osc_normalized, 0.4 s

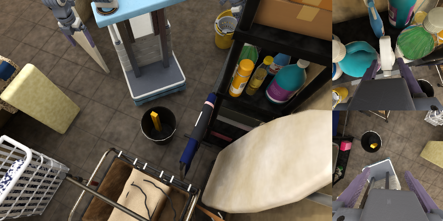R 585 -341 1274, 0 0 -100, -45 -89 0, 80. L 752 405 1213, 41 30 -86, 59 -81 0, 45. Camera 1366 -156 2014, -40 7 -91, 33 94 -8

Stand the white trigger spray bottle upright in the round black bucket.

[0.000, 0.000, 0.000, 0.000, 0.000, 0.000, -1.00, 0.005, 0.001, -0.003, 0.000, 0.000, 0.000, 0.88]
